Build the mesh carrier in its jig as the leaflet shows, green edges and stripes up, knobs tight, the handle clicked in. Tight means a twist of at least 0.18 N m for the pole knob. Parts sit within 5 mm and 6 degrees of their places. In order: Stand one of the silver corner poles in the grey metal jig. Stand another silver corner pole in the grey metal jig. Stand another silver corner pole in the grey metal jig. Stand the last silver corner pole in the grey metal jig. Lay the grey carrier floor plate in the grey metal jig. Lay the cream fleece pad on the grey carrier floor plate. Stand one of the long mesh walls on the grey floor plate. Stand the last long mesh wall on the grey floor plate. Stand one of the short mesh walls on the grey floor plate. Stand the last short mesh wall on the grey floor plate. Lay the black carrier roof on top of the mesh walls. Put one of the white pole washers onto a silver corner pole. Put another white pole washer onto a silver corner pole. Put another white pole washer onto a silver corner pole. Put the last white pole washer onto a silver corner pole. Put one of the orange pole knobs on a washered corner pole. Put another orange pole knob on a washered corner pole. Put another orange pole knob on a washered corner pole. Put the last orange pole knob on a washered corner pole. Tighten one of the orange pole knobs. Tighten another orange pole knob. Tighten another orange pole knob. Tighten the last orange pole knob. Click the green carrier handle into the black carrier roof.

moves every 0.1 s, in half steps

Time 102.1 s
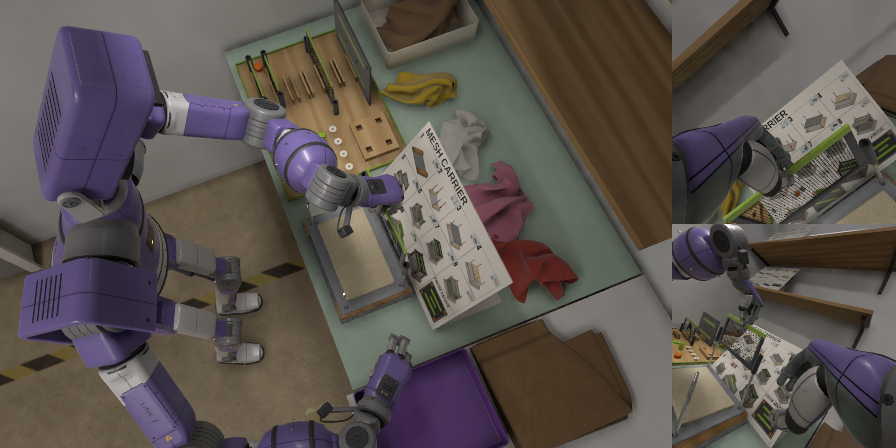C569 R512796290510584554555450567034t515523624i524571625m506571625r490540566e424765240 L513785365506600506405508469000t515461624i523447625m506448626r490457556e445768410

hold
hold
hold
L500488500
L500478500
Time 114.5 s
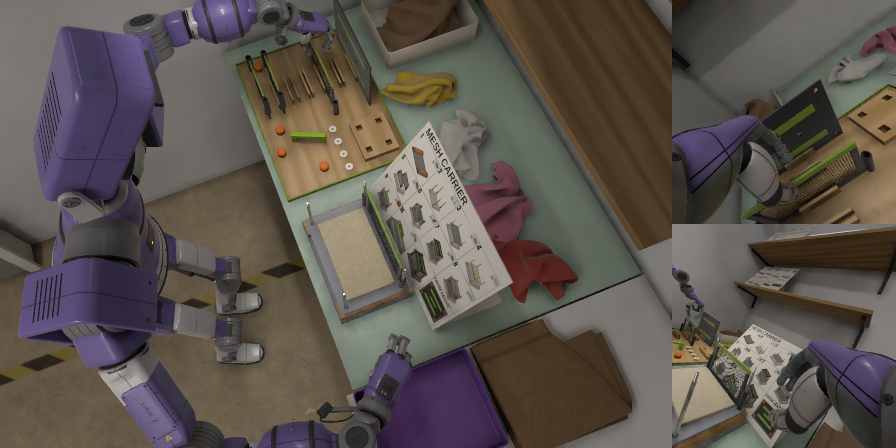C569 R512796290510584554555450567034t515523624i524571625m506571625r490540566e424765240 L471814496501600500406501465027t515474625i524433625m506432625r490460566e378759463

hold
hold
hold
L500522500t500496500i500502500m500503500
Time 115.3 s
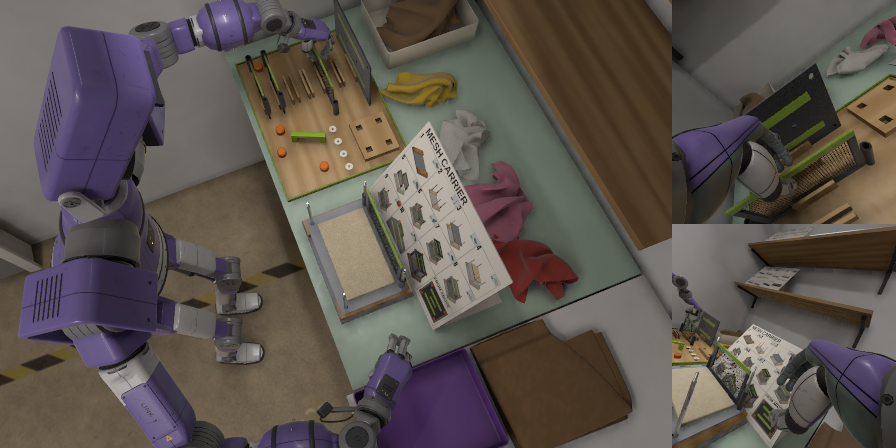C569 R512796290510584554555450567034t515523624i524571625m506571625r490540566e424765240 L471823496501600499407500464013t515466624i523438625m506438625r490460566e380763461

Lt500496500i500504500m500505500r500500501
L501502502r500500501
Lt500496500i500504500m500505500
Lt500496500i500505500m500505500
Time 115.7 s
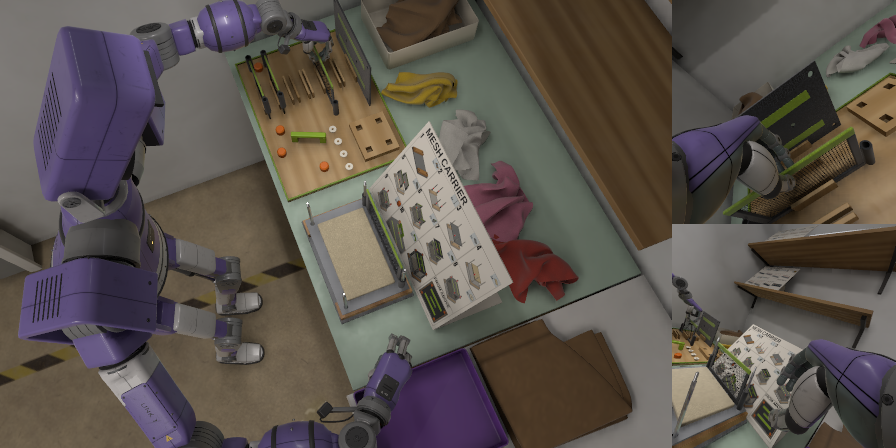C569 R512796290510584554554450567034t515523624i524571625m506571625r490540566e424765240 L471824496501600500407501464006t515463624i524442625m506443625r490460567e380763460

Lt500496500m500505500
Lt500496500i500505500m500505500
Lt500501500i500505500m500499500
L498498501t501489496i499505498m500505497r500500499
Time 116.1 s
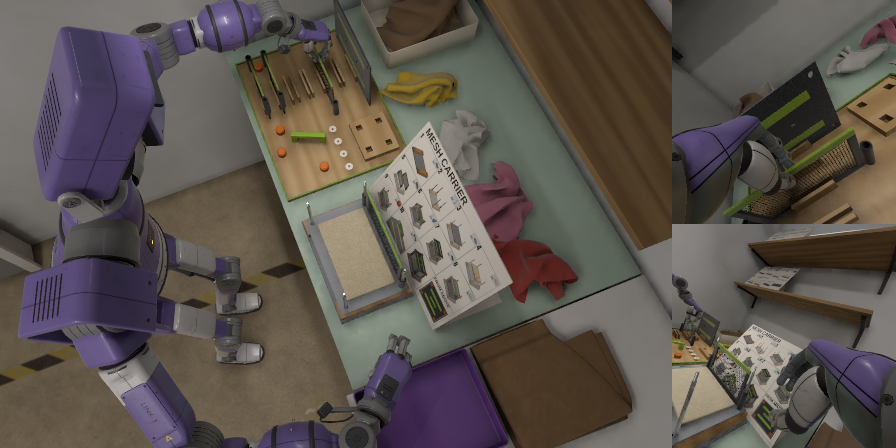C569 R512796290510584554555450567034t515523624i524571625m506571625r490540566e424765240 L471824496501600500407501464003t515463625i524446626m506445626r490460567e380763460

L498490501t503472487i497512494m499513492r500500497
L501468502t506458475i495518490m498520488
L504442498t506457474i495520489m498520488r500500497
L507428482t506459475r500500497
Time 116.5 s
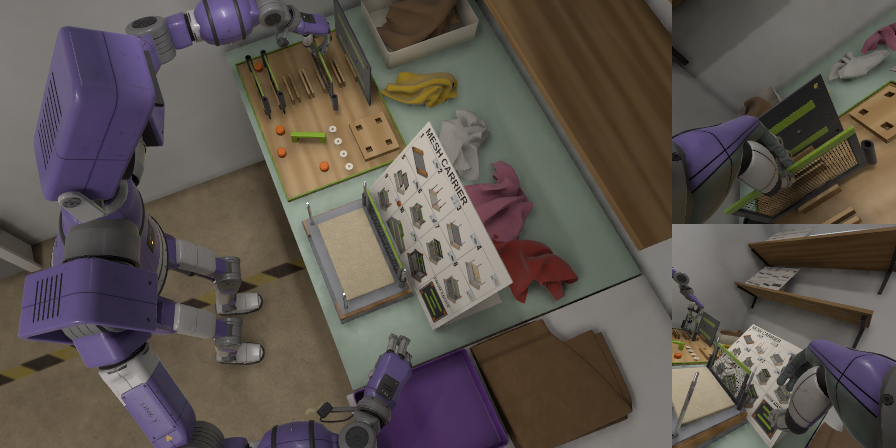C569 R512796290510584554554450567034t515523624i524571625m506571625r490540566e424765240 L471815496501600500407501464000t515460624i525447625m507446625r490460563e379760462

L511422460r500500497
L515436435r500500497
L522444414r500500497
L525448406499500503500
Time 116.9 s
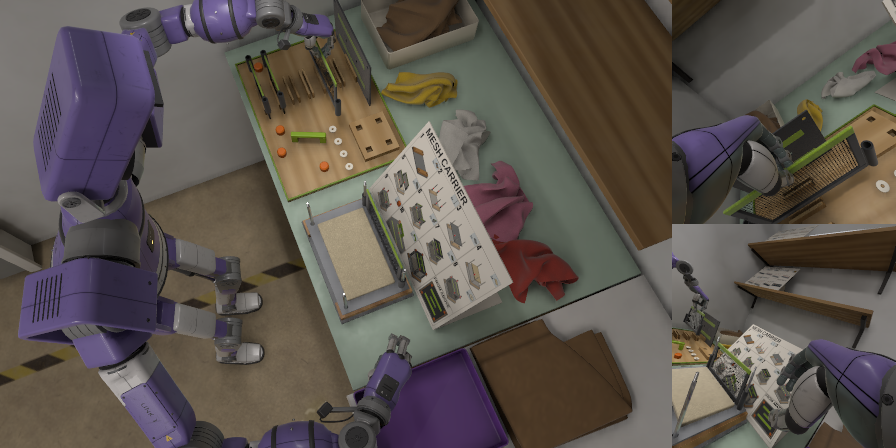C569 R512796290510584554555450567034t515523624i524571625m506571625r490540566e424765240 L475801481501600500407501464000t515460624i524446625m506446625r490460559e377756464

L528444403m498521487r500499497
L526446404
L523450407
L521450408r500499499
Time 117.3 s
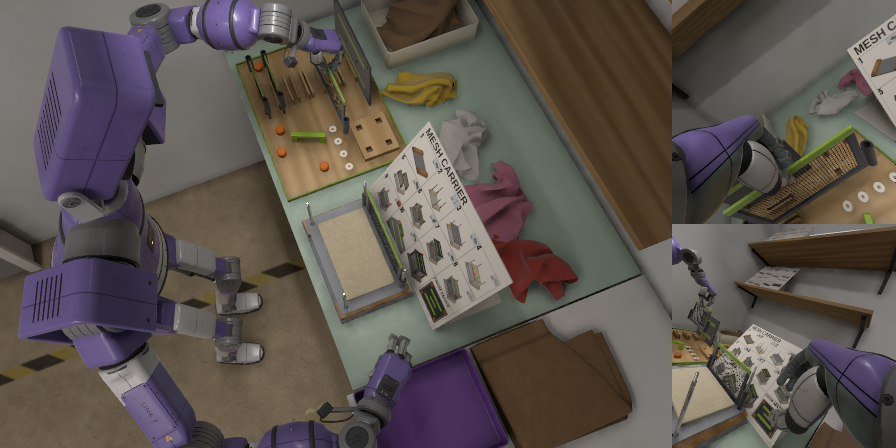C569 R512796290510584554555450567034t515523624i524571625m506571625r490540566e424765240 L480790460500600500407500464000t515460624i524446625m506446625r490459557e384754465

L523450407
L524454405
L523458403
L522464395
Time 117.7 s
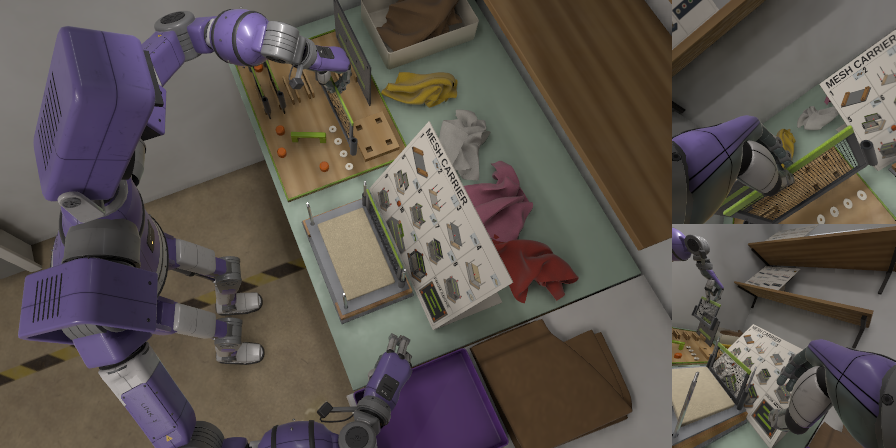C569 R512796290510584554555450567034t515523624i524571625m506571625r490540566e424765240 L485781441500600500407500464000t515460624i524446625m506446625r490458556e397757462

L520472391
L518482390
L515488389500500500500
L512494390
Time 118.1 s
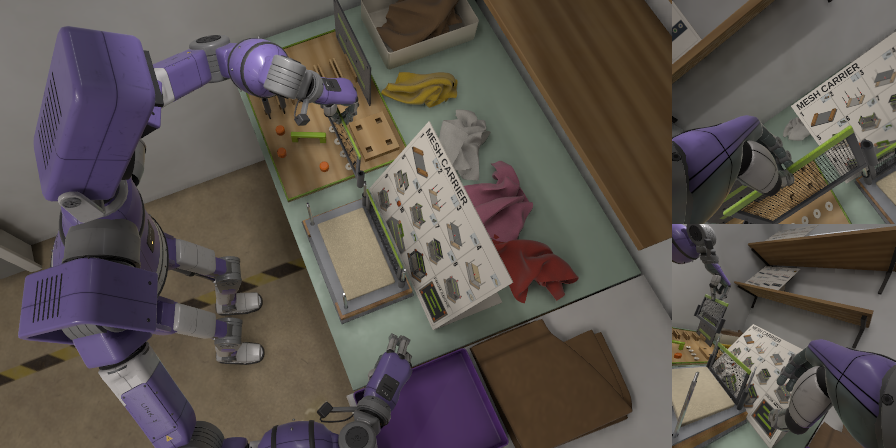C569 R512796290510584554555450567034t515523624i524571625m506571625r490540566e424765240 L489776414500600500407500464000t515460624i524446625m506446625r490458556e415764451

L508498388
L505498387e570498446
L502498388e569472459
L494498391499500498500e565466459
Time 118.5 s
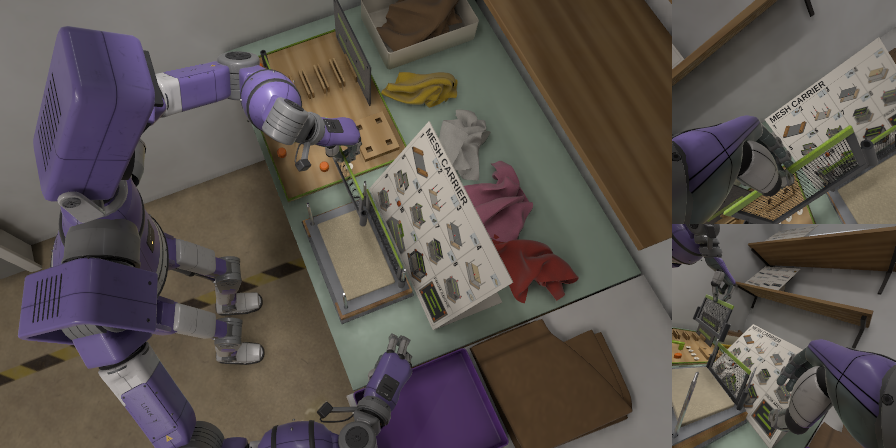C569 R512796290510584554555450567034t515523624i524571625m506571625r490540566e424765240 L490776390500600500407501464000t515460624i524446625m506446625r490458556e431764439

L484500393499500498500e565452463
L473500392501502497500e569426468
L465502393500502496500e570412461
L461502395500500496500e569410444
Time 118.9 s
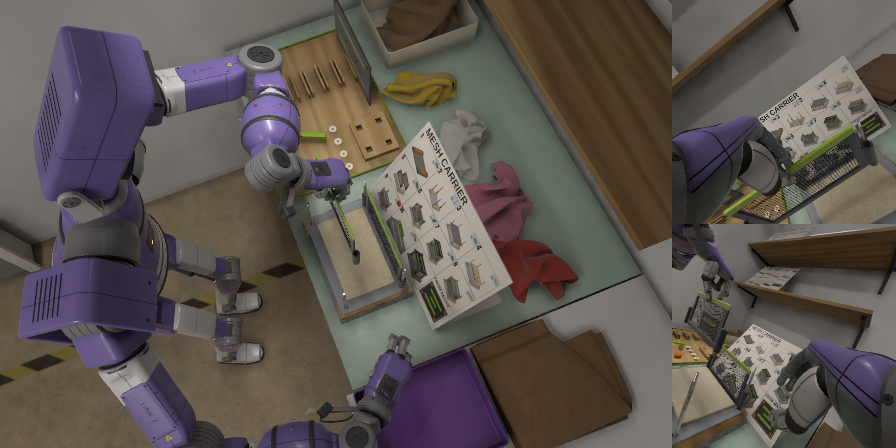C569 R512796290510584554555450567034t515523624i524571625m506571625r490540566e424765240 L484776366504600501407504464000t515460624i524446625m506446625r490458556e446750431

L462502403501500497500e561420430
L469504424501500497500e544442435
L478506449e527464451
L487504475e511484476
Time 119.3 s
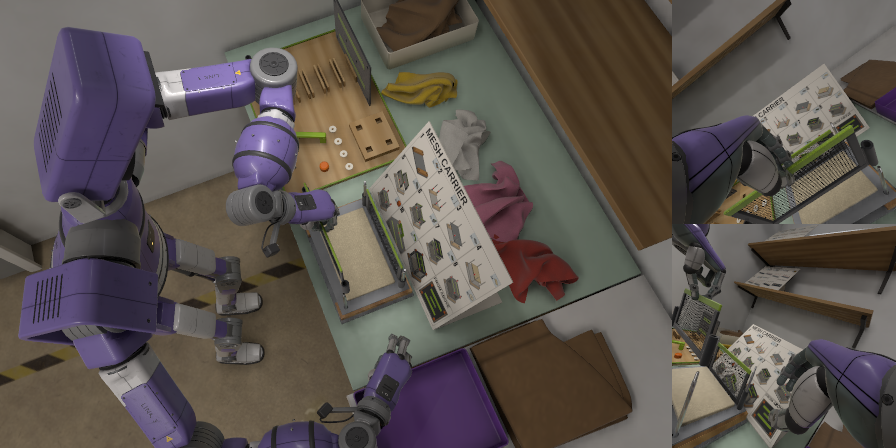C569 R512796290510584554555450567034t515523624i524571625m506571625r490540566e424765240 L478777352506600503407507464000t515460624i524446625m506446625r490458556e456737417

hold
hold
L500500500
hold
hold
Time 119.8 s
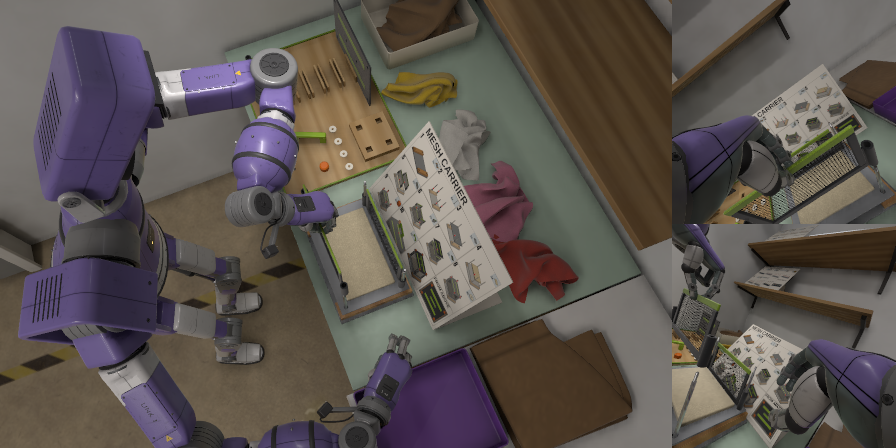C569 R512796290510584554555450567034t515523624i524571625m506571625r490540566e424765240 L478777352506600502407506464000t515460624i524446625m506446625r490458556e456736416

L498504496e501494497
L499510494501502502500e502490495
hold
hold
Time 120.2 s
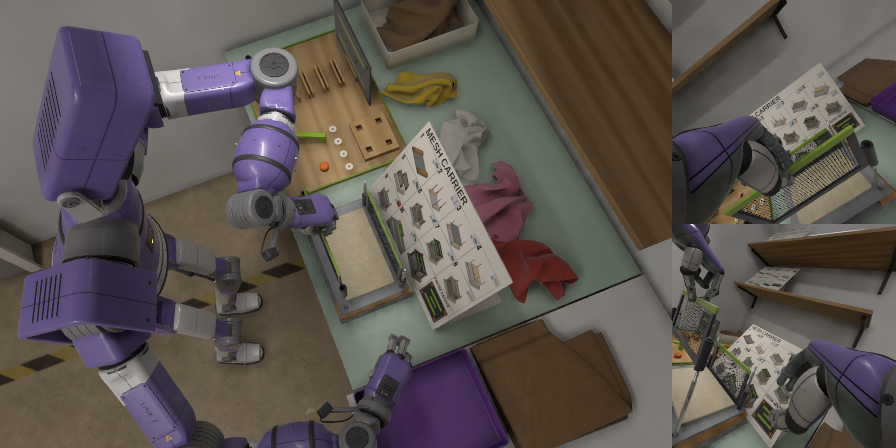C569 R512796290510584554555450567034t515523624i524571625m506571625r490540566e424765240 L478778351505600503407505465000t515460624i524446625m506446625r490458556e457735416

Li495521489r500499499
hold
hold
L501502502e501492502
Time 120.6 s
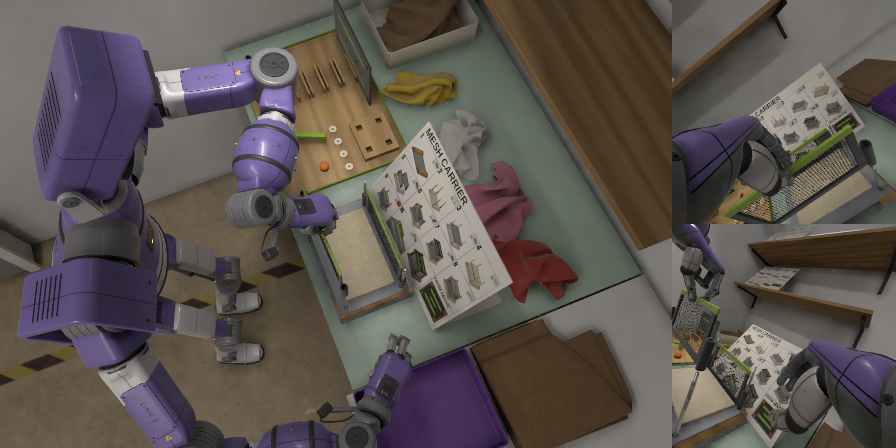C569 R512796290510584554555450567034t515523624i524571625m506571625r490540566e424765240 L478778351505600502407505465000t515460624i523446625m506447625r490457555e457735416

L501504502e503486501
L501506502e503486501
L498506501e502486499
L500508500e500486500
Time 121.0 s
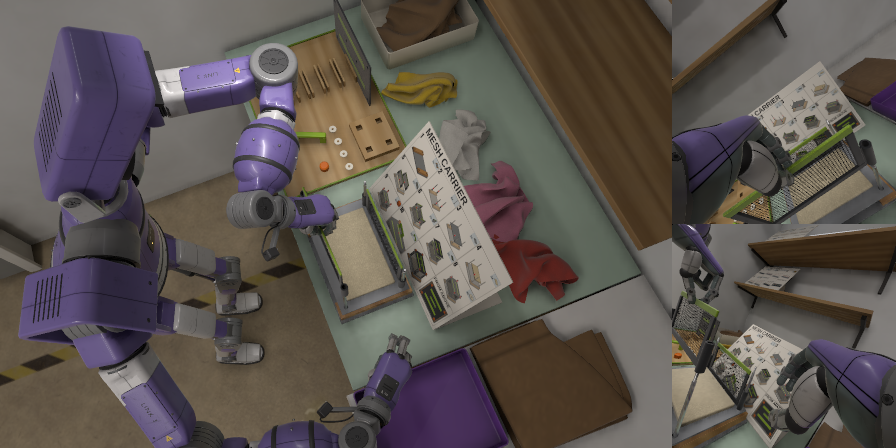C569 R512796290510584554554450567034t515523624i524571625m506571625r490540566e424765240 L478780351505600502407506465000t515460624i523446625m506447625r490457555e457732416

L500510500e502488499
L500514500e502490499
L500516500e502492499
L500518500e501492497
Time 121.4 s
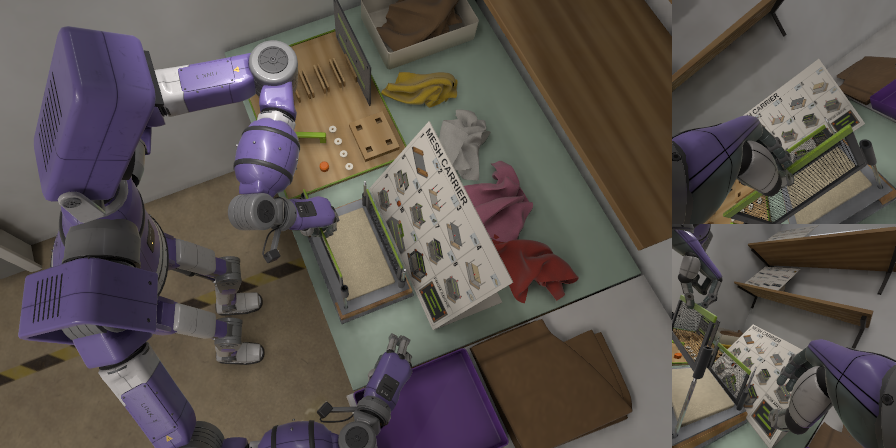C569 R512796290510584554554450567034t515523624i524571625m506571625r490540566e424765240 L478783351505600502407506465000t515460624i523446625m506447625r490457555e457730416

L500522500e501496497
L502512499
L500504500
hold
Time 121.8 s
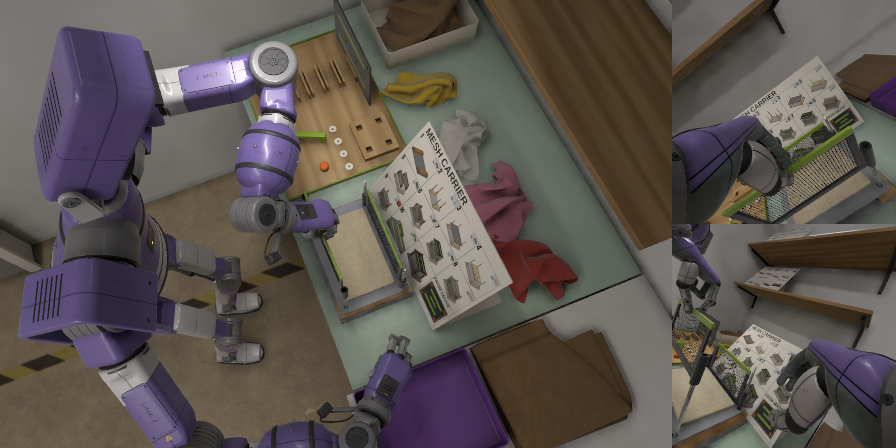C569 R512796290510584554555450567034t515523624i524571625m506571625r490540566e424765240 L478785351505600502407505465000t515460624i523446625m506447625r490457555e458729416

L501500502
L501498502
L500488500e500486500
L500478500e502472499
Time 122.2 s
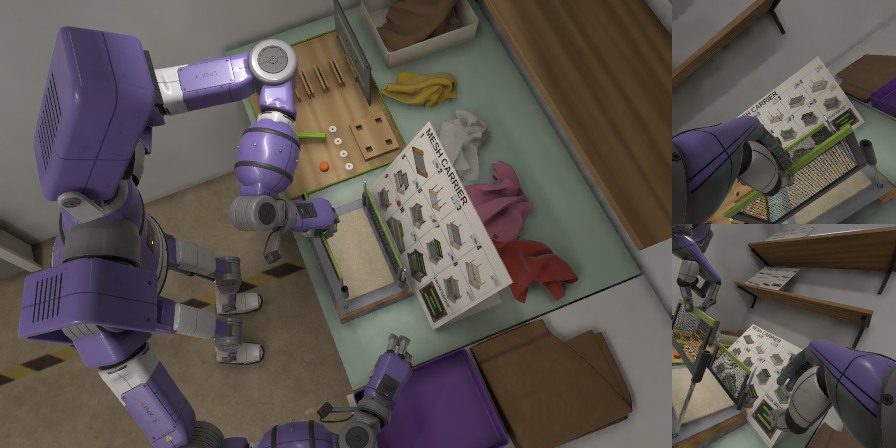C569 R512796290510584554554450567034t515523624i524571625m506571625r490540566e424765240 L478784351505600502407506465000t515460624i523446625m506447625r490457555e458728416

L500476500e502468499
L498476501e502470499
L500476500e499468498
L500478500e499470498
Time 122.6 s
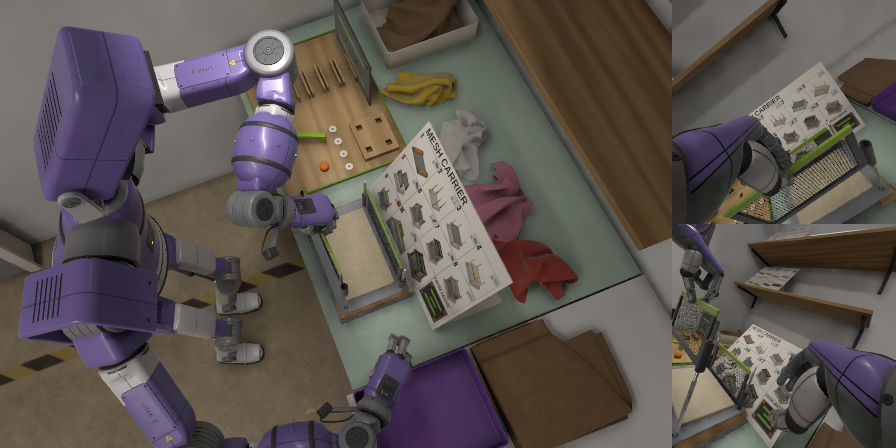C569 R512796290510584554554450567034t515523624i524571625m506571625r490540566e424765240 L478779351505600502407506465000t515460624i523446625m506447625r490457555e458721416

L500486500
hold
hold
hold
L501502497500502500500
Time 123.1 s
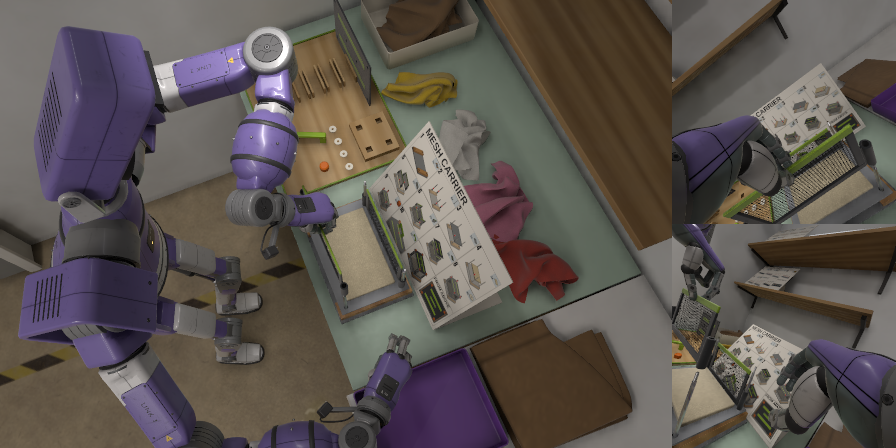C569 R512796290510584554554450567034t515523624i524571625m506571625r490540566e424765240 L478778351505600502407505465000t515460624i523446625m506447625r490457555e458719415

L501506497500504500500t506460476m498520488
L500506500500504500500
L500506500
L500506500
